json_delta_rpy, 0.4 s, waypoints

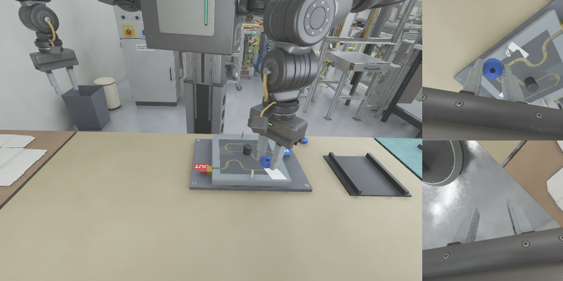R 405 -340 994, 0 0 -100, 94 -33 0, 45. L 531 355 954, 0 1 -100, -58 -82 -1, 29. Base. Camera 924 325 1265, -79 -22 -57, -28 96 2

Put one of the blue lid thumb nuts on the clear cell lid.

{"right": {"position": {"x": 0.1, "y": 0.0, "z": 0.0}, "rotation": {"roll": 0.0, "pitch": 0.1, "yaw": 0.0}}, "left": {"position": {"x": -6.5, "y": -29.7, "z": -20.7}, "rotation": {"roll": -0.2, "pitch": 0.0, "yaw": 30.3}, "grip": 0.15}, "base": {"forward": -0.4, "left": 0.0, "turn_left": 0.0}}
